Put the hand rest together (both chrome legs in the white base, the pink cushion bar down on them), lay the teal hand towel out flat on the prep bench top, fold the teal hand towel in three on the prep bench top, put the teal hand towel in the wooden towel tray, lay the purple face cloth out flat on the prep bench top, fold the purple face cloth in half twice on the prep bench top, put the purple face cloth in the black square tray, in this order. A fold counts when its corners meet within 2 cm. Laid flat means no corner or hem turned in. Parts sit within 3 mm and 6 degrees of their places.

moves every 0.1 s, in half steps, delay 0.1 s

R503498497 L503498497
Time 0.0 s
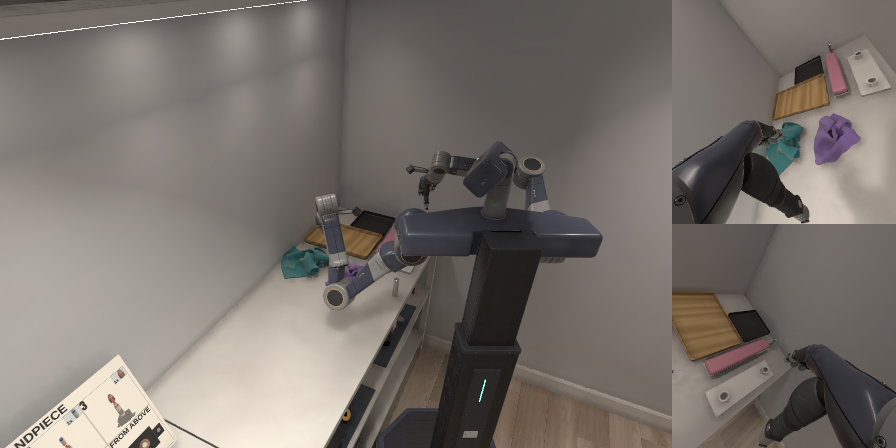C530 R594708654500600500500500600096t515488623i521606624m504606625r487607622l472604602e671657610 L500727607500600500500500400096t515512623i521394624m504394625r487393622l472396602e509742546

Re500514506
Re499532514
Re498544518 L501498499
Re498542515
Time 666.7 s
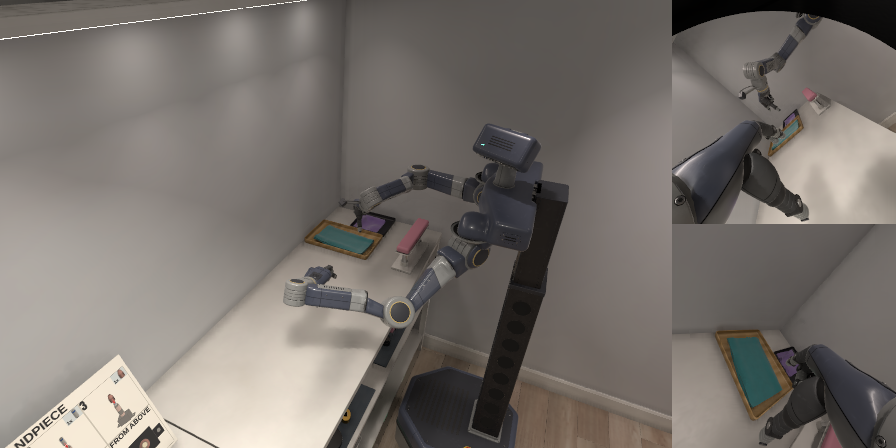C530 R528737661497598519487481597068t515489623i515602625m506544575r490540566l479539560e590693678 L496741551512588547458547423096t515510624i524396625m507396625r490460566l479461560e549723503

R494492484500498500500
R500496494 L503498500
R503500500500500500500
hold
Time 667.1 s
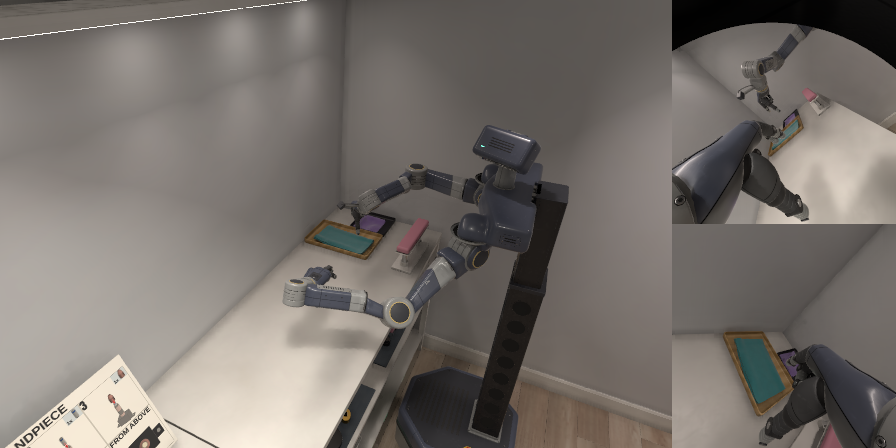C530 R526736656497598520485480597068t515489623i515602625m506544575r490540566l479539560e588691674 L496740551512588547458547423096t515510624i524396625m507396625r490460566l479461560e549723503

R503500500
hold
hold
R504498502
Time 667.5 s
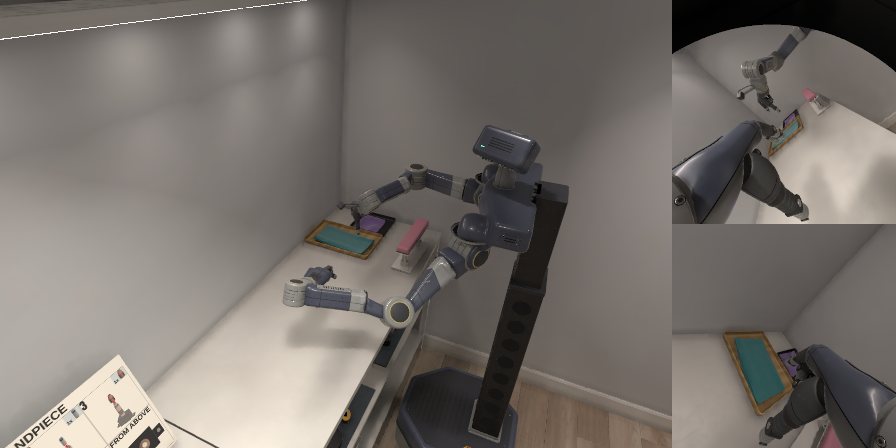C530 R526737656497598520485480597068t515489623i515602625m506544575r490540566l479539560e588691674 L496741551512588547458547423096t515510624i524396625m507396625r490460566l479461560e549722503

hold
hold
R503500503
hold
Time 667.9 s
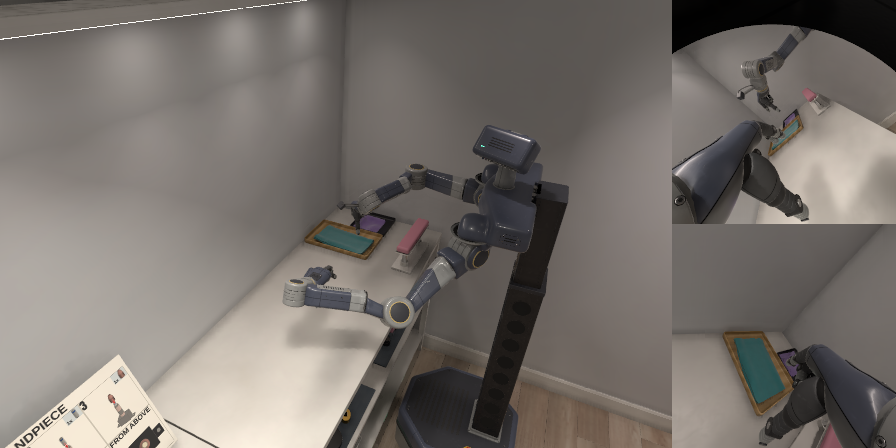C530 R526736656497598520485480597068t515489623i515602625m506544575r490540566l479539560e588691674 L496740551512588547458547423096t515510624i524396625m507396625r490460566l479461560e549722503

hold
R504498502
done
